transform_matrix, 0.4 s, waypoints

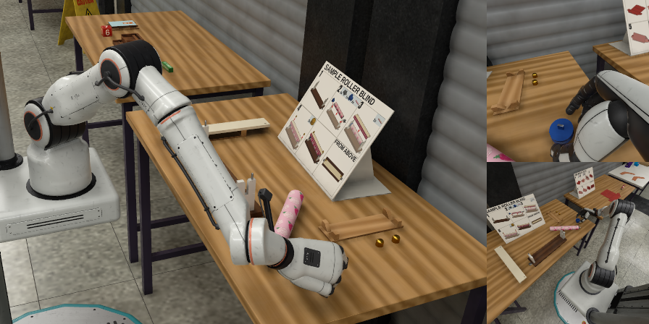R 533 -479 45, 35 55 -76, 85 -52 1, 40, tips 21 24 177, 21 109 178, 8 62 105, -14 57 94, -31 55 85. Base. Camera -97 -1379 879, 38 79 -47, 91 -41 5
matrix: 0.390 0.853 0.348 0.533 0.653 -0.522 0.548 -0.479 0.649 0.013 -0.761 0.045; gripper: 0.040; thumb: 0.021 0.024 0.177; index: 0.021 0.109 0.178; middle: 0.008 0.062 0.105; ring: -0.014 0.057 0.094; little: -0.031 0.055 0.085
base: 0.000 0.000 0.000

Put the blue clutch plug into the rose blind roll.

matrix: 0.390 0.852 0.349 0.535 0.655 -0.523 0.546 -0.474 0.648 0.016 -0.762 0.039; ring: -0.014 0.057 0.093; little: -0.030 0.055 0.085
